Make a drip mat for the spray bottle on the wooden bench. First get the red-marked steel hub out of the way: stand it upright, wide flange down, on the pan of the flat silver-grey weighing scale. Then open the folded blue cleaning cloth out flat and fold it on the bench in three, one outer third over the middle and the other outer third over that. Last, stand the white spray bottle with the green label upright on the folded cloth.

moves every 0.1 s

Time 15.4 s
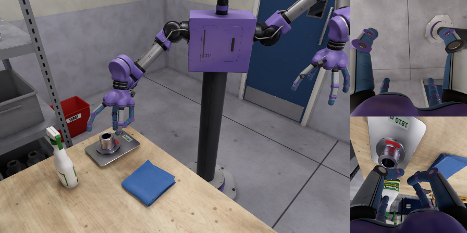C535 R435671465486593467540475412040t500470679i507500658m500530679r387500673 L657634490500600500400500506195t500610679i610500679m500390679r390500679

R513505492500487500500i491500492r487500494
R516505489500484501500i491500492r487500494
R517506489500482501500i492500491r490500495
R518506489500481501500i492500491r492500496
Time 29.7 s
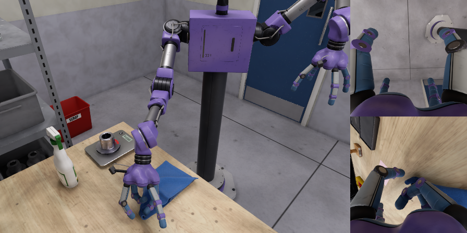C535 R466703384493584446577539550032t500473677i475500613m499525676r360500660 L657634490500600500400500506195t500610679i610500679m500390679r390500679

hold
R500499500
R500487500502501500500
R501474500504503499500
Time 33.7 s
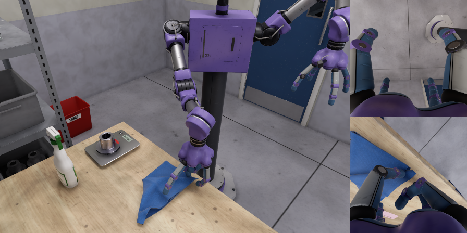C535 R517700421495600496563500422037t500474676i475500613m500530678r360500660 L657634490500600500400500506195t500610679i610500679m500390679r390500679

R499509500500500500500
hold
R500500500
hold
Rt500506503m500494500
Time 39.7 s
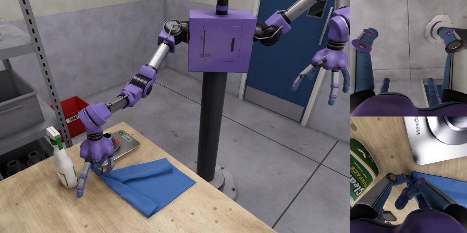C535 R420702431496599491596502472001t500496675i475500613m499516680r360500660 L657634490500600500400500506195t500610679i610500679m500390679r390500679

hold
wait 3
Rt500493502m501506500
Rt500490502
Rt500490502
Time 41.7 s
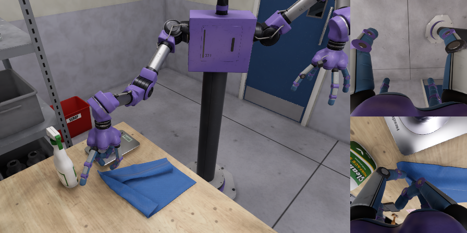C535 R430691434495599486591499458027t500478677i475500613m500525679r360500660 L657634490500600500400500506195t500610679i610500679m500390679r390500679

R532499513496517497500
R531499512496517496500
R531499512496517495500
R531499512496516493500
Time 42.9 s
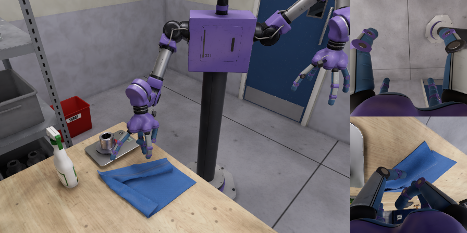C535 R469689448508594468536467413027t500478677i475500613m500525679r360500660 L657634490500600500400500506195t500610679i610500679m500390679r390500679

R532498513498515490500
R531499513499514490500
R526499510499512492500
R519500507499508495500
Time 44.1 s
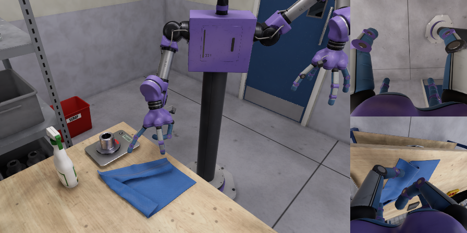C535 R485688454514591462508461408041t500471677i475500613m500531679r360500660 L657634490500600500400500506195t500610679i610500679m500390679r390500679

hold
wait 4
R500501500499496501500
R500501500498492503500
R500502500498488505500
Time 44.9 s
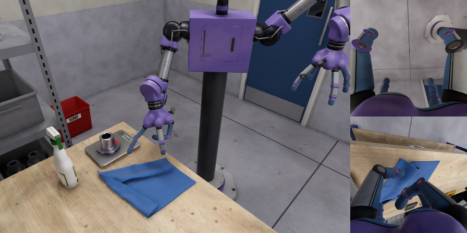C535 R485689454514591462514460409041t500471677i475500613m500532679r360500660 L657634490500600500400500506195t500610679i610500679m500390679r390500679

R500502500498485507500
R499502500497484507500
R499502500497484507500
R499503500497484507500
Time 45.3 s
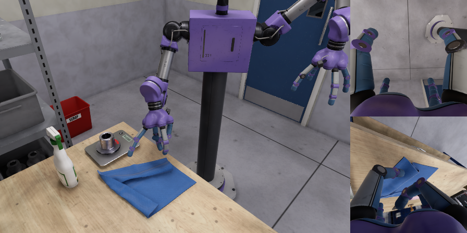C535 R485689454514591462538459417041t500471677i475500613m500532679r360500660 L657634490500600500400500506195t500610679i610500679m500390679r390500679

R499502500498484507500
R499502500498484507500
R499502500497483507500
R500503500497483507500
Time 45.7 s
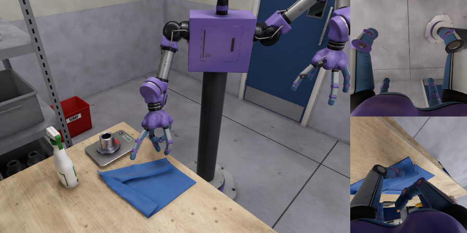C535 R484690454514591462562462431041t500471677i475500613m500532679r360500660 L657634490500600500400500506195t500610679i610500679m500390679r390500679

R500502500497484506500
R500502500498484506500
R499502500498484507500
R499502500499483507500
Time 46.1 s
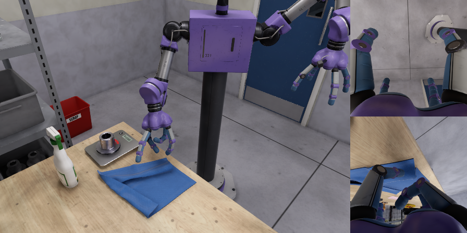C535 R484691454514592462580467450041t500471677i475500613m500532679r360500660 L657634490500600500400500506195t500610679i610500679m500390679r390500679

R500502500499483507500
R500502500499484506500
R499503500500484506500
R499503499500483507500
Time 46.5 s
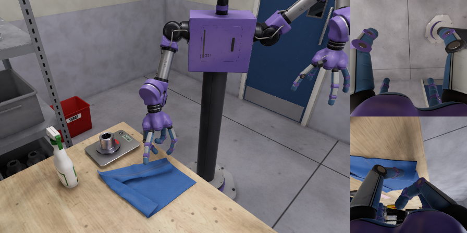C535 R484692454514593465593475472041t500471677i475500613m500532679r360500660 L657634490500600500400500506195t500610679i610500679m500390679r390500679

R500503499500483507500
R500502500500484507500
R500502500500484507500
R499502500500483507500
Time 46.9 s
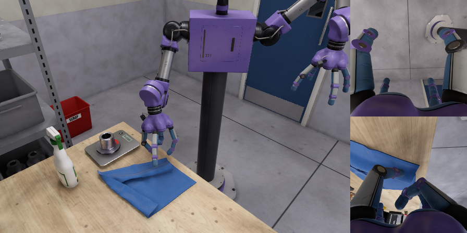C535 R484694454513594469599485496041t500471677i475500613m500532679r360500660 L657634490500600500400500506195t500610679i610500679m500390679r390500679

R499502499500483506500
R500502499500484506500
R500503500500484507500
R500506500500485507500
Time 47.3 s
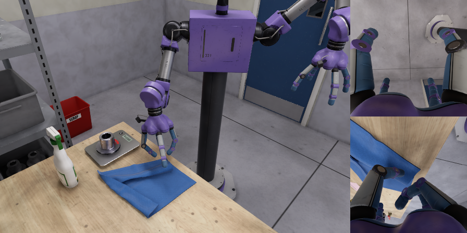C535 R483695454511595472598495521041t500471677i475500613m500532679r360500660 L657634490500600500400500506195t500610679i610500679m500390679r390500679

R500510500500487505500
R500514500500492503500
R500517500
R500518500
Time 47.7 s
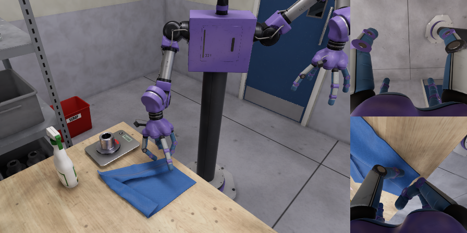C535 R483700453510596474594500534041t500471677i475500613m500532679r360500660 L657634490500600500400500506195t500610679i610500679m500390679r390500679

R500516500500500500500
R500509500
hold
hold
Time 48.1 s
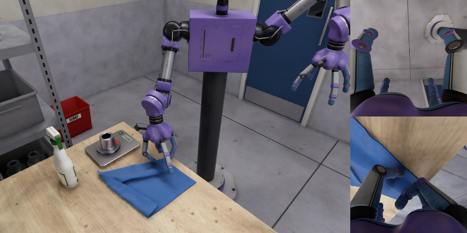C535 R483704453510596474594500534041t500471677i475500613m500532679r360500660 L657634490500600500400500506195t500610679i610500679m500390679r390500679

Rt500507502
Rt500505503m500494500
Rt500505503
Rt500507501
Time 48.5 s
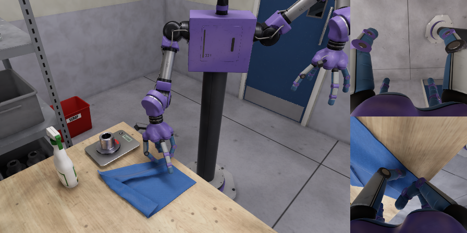C535 R483704453509596474594500534030t500478680i475500613m500527679r360500660 L657634490500600500400500506195t500610679i610500679m500390679r390500679

Rt500509499m500494500
R501503500t500512497m500494500
Rt500514495m500494500
Rt500514494m500494500
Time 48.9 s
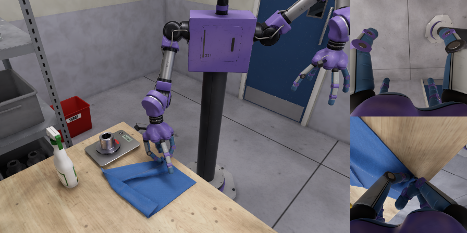C535 R483704453510596474594500534009t500493676i475500613m499521679r360500660 L657634490500600500400500506195t500610679i610500679m500390679r390500679

Rt500511494m501494500
Rm502494500
Rm502493499
Rm502493498
R499502500m502493497
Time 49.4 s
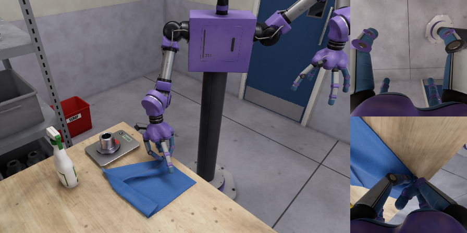C535 R484704454510596474594499534002t500497674i475500613m500519681r360500660 L657634490500600500400500506195t500610679i610500679m500390679r390500679

R499494506498499500500
R498483513494497500500
R492475520493494501500
R484476525494490503500
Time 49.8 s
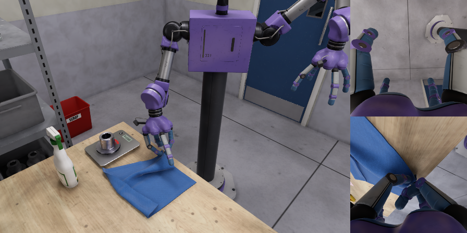C535 R482698458511594468592502538002t500497674i475500613m500519681r360500660 L657634490500600500400500506195t500610679i610500679m500390679r390500679

R476485527497487505500
R472496527500485507500
R470508523502485508500
R471517518504486508500
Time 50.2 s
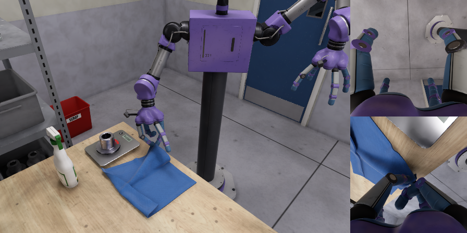C535 R471695470508594468582512556002t500498674i475500613m500519681r360500660 L657634490500600500400500506195t500610679i610500679m500390679r390500679

R477521513505489506500
R484522508505493504500
R491515504503497502500
R497506501
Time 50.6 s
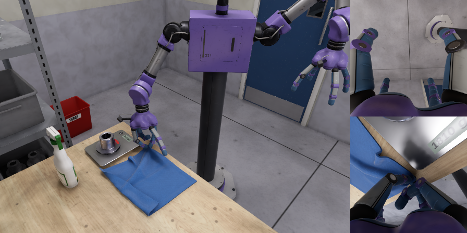C535 R464703474505597474574513566002t500498673i475500613m499519681r360500660 L657634490500600500400500506195t500610679i610500679m500390679r390500679

hold
hold
Rm502493498
Rt500490503m501503500
Rm501506500
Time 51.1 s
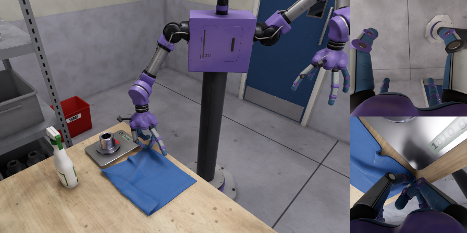C535 R464703474505597475574513566007t500493675i475500613m499519680r360500660 L657634490500600500400500506195t500610679i610500679m500390679r390500679

Rt500490502
Rt500490502m502506500
Rt500490502m502509502
Rt500493500m502510504
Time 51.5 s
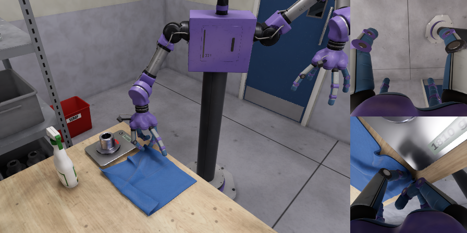C535 R464704474505597475574514566024t500480678i475500613m500523679r360500660 L657634490500600500400500506195t500610679i610500679m500390679r390500679

Rt500498499m501508504
Rt500500499m500504503
Rm499502502
Rm498501502
Rt500499500m498500502
Rm497501502
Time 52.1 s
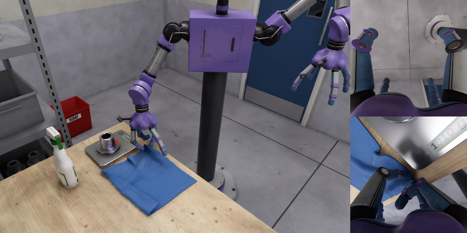C535 R464703474505597475574513566024t500479676i475500613m499522680r360500660 L657634490500600500400500506195t500610679i610500679m500390679r390500679

Rm498503502
Rm498506503
R500497499499500500500m500509503
R500484499497500500500
R500474494496499500500m502507501
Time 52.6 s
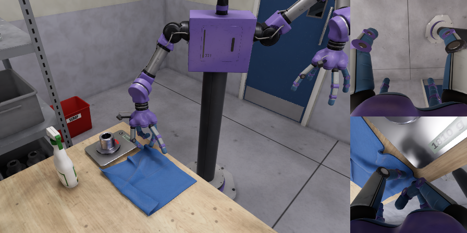C535 R464699473505596472574515566031t500478676i475500613m498529683r360500660 L657634490500600500400500506195t500610679i610500679m500390679r390500679

R499474478497498499500m502502499
R497482461498499499500
R497490450499499501500m500499498
R497495447501499503500m500499498
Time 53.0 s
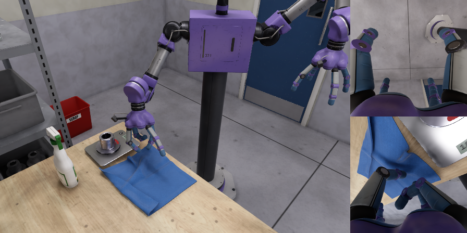C535 R462692457506595471572516567031t500478676i475500613m500529681r360500660 L657634490500600500400500506195t500610679i610500679m500390679r390500679

R499497445503499505500m500498498
R499497445505500507500
R499496448506500507500m500499499
R499496450506500506500
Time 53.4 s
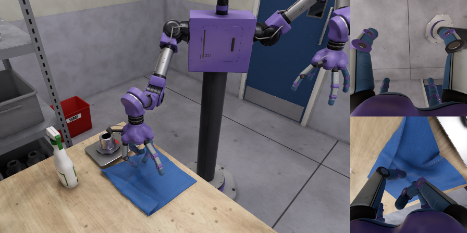C535 R461691434500598480571514569030t500478676i475500613m500527679r360500660 L657634490501600500400501506195t500610679i610500679m500390679r390500679

R499497456504500504500
R499497461503500503500
R498497464503500501500
R499497468503499500500
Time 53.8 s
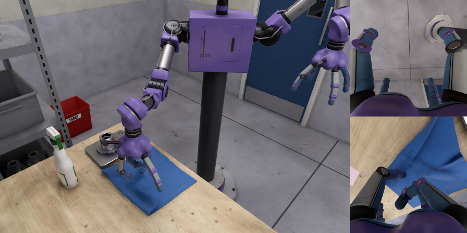C535 R460690418499599488570510571029t500478676i475500613m500527679r360500660 L657634490500600500400500506195t500610679i610500679m500390679r390500679

R498498472502499501500
R499499480501500501500
R500499490
hold
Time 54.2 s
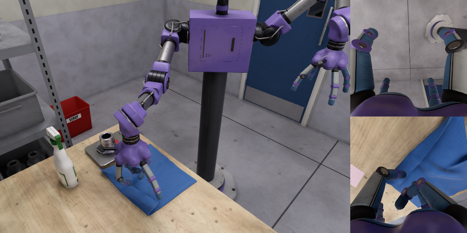C535 R460690411498600491570508571029t500478676i475500613m500527679r360500660 L657634490500600500400500506195t500610679i610500679m500390679r390500679

hold
hold
R497512498499498497500
R494524497498497493500
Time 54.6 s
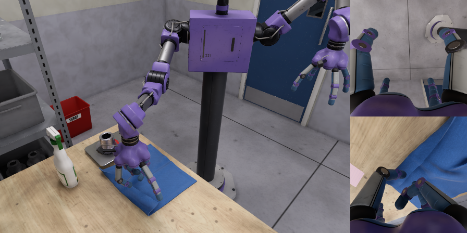C535 R459693411501599489569507572029t500478676i475500613m500527679r360500660 L657634490500600500400500506195t500610679i610500679m500390679r390500679

R494527497498497494500
R496524498498498496500
R499520499
R499516500499500499500
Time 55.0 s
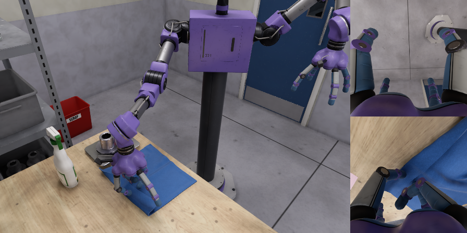C535 R458703410507599487567505574029t500478676i475500613m500527679r360500660 L657634490500600500400500506195t500610679i610500679m500390679r390500679

R500509500
hold
hold
hold
Rt500505503m500494500
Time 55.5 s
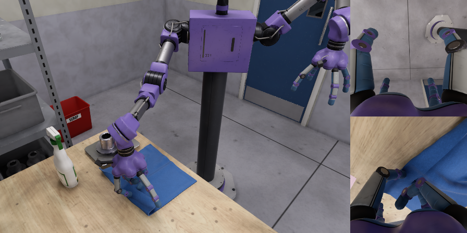C535 R458704410507599487567505574029t500478676i475500613m500527679r360500660 L657634490500600500400500506195t500610679i610500679m500390679r390500679

hold
Rt500507501m500494500
Rt500512496m500494499
Rt500514494m500493498
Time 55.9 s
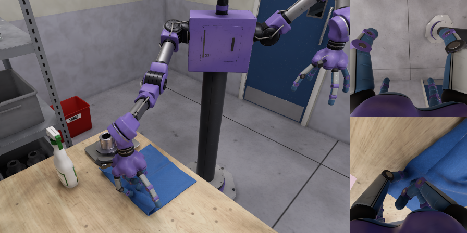C535 R458704410507599487567505574014t500487678i475500613m500520679r360500660 L657634490500600500400500506195t500610679i610500679m500390679r390500679

Rt500515493m500492498
Rm501492497
Rm501491497
Rt500505497m501490496
hold
Rm500489495
hold
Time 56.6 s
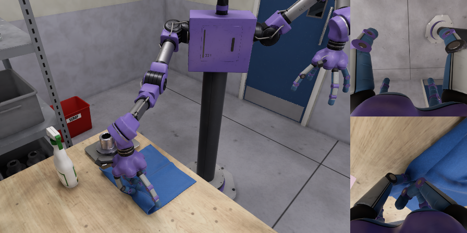C535 R458704410507599487567505574002t500496675i475500613m499518679r360500660 L657634490500600500400500506195t500610679i610500679m500390679r390500679

R500499499500500501500
R499490498499501504500
R496479495498502507500
R489473490495502507500m501489495
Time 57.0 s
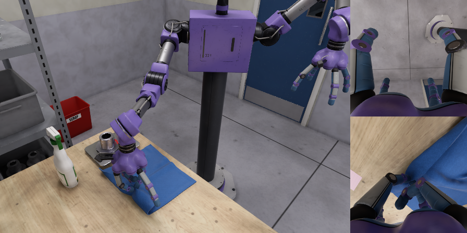C535 R456698408500599485568511572002t500496675i475500613m499517679r360500660 L657634490500600500400500506195t500610679i610500679m500390679r390500679

R482475483492503506500
R475488479490503505500
R473500477488503504500m500489494
R476513481488502503500m500488494
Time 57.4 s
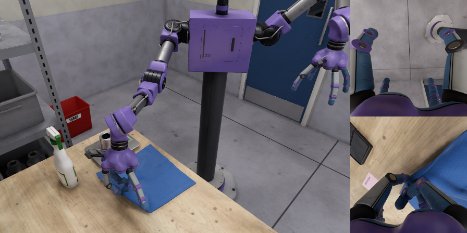C535 R446694399493595471570526567002t500495675i475500613m500516679r360500660 L657634490500600500400500506195t500610679i610500679m500390679r390500679

R482520486489502503500
R488522491492501503500
R493519495494501502500
R497512498
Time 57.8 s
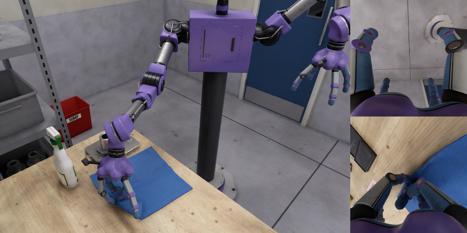C535 R441702396489592462570534563002t500495676i475500613m500516679r360500660 L657634490500600500400500506195t500610679i610500679m500390679r390500679

hold
hold
hold
hold
hold
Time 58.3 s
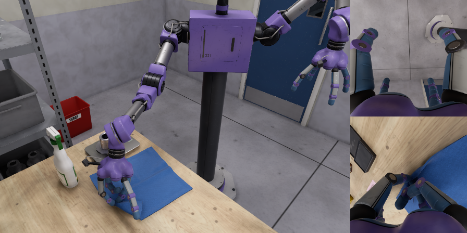C535 R441702396489592461570535562002t500495676i475500613m500516679r360500660 L657634490500600500400500506195t500610679i610500679m500390679r390500679

Rt500490502m500506500
hold
Rt500490502
Rt500490502m500506500
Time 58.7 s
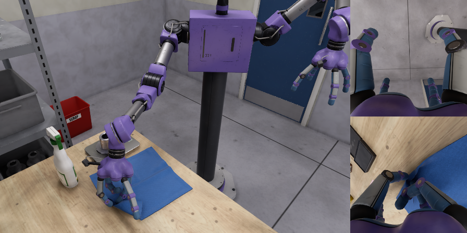C535 R441702396489591461570535562016t500485677i475500613m500520679r360500660 L657634490500600500400500506195t500610679i610500679m500390679r390500679

Rt500490501m500506500
Rt500490501
Rt500492500m500507501
Rt500497499
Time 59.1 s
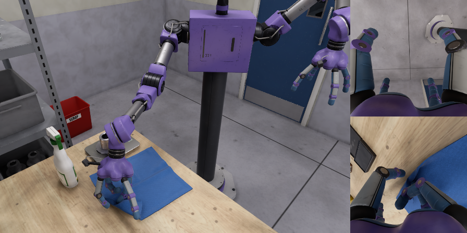C535 R441702396489591461570535562032t500473679i475500613m500525678r360500660 L657634490500600500400500506195t500610679i610500679m500390679r390500679

Rt500501498
Rt500502498
hold
hold
R495498494495500501500
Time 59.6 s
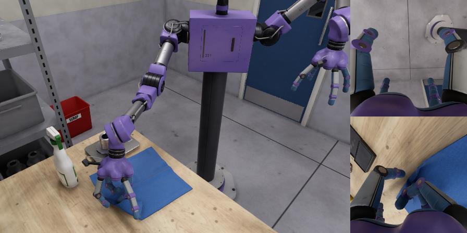C535 R441702395489591460570535562034t500474676i475500613m500527678r360500660 L657634490500600500400500506195t500610679i610500679m500390679r390500679

R492495487489501502500
R496493479485502502500
R505491474484503501500
R517488474488505498500
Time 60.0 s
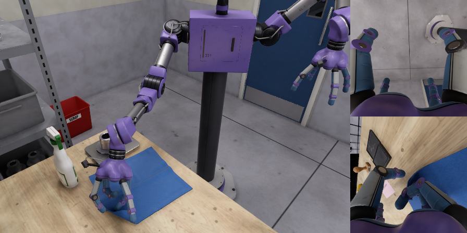C535 R441699386486582444571548551036t500474676i475500613m500529679r360500660 L657634490500600500400500506195t500610679i610500679m500390679r390500679

R524483479492506495500
R522475487497506494500
R515474495501505495500
R507482498501503497500
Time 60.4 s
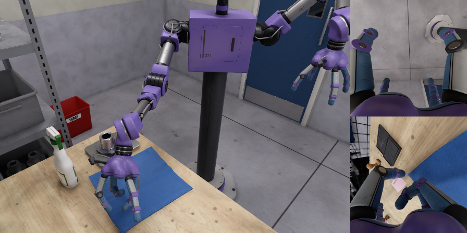C535 R449689381487581442579544544036t500474676i475500613m500529679r360500660 L657634490500600500400500506195t500610679i610500679m500390679r390500679

R502495500
hold
hold
hold
Rt500492500m500494500
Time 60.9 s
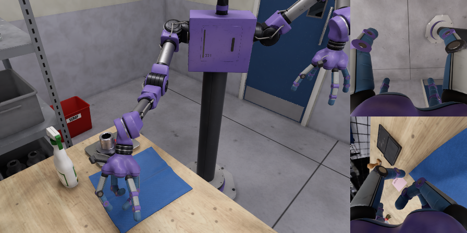C535 R449689381487581442579543543036t500474676i475500613m500530679r360500660 L657634490500600500400500506195t500610679i610500679m500390679r390500679

hold
Rm500494499
hold
Rm500498500
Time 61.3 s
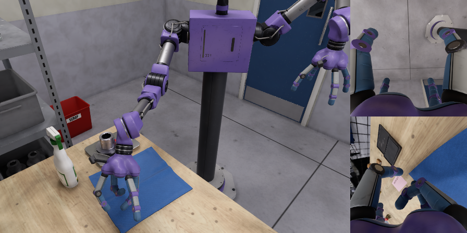C535 R449689381487581442579543543038t500466676i475500613m500523679r360500660 L657634490500600500400500506195t500610679i610500679m500390679r390500679

Rt500499501
Rt500497503
hold
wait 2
R499502502500501496500
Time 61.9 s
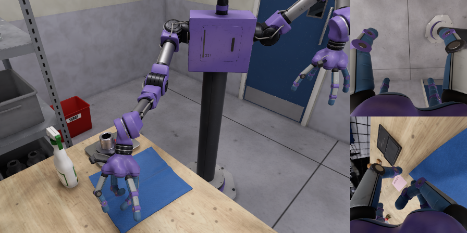C535 R449689381487581442579543543040t500463679i475500613m500522679r360500660 L657634490500600500400500506195t500610679i610500679m500390679r390500679

R497506504499502491500
R495510506498503486500
R495512508498503483500
R494512509498503482500
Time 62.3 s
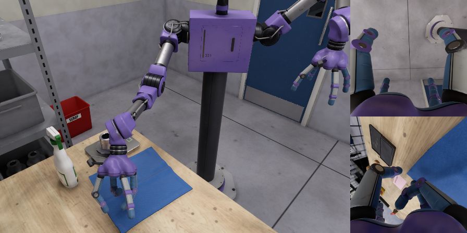C535 R447692383500581441587529539040t500463679i475500613m500522679r360500660 L657634490500600500400500506195t500610679i610500679m500390679r390500679

R494512509498503482500
R494513509498503482500
R494513508498503482500
R495514508498503483500
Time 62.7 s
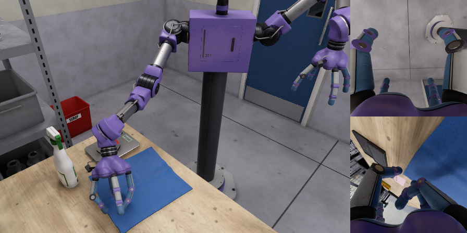C535 R446697387517576437594507534040t500463679i475500613m500522679r360500660 L657634490500600500400500506195t500610679i610500679m500390679r390500679

R496517507498502486500
R498518504498501492500
R498516502499500497500
R500510500500500499500
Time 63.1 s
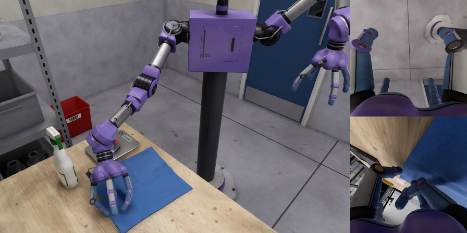C535 R445704389526572435595495532040t500463679i475500613m500522679r360500660 L657634490500600500400500506195t500610679i610500679m500390679r390500679

hold
Rt500497500
Rt500496500
R501503501m500494500
R500503501t500507502m500493499
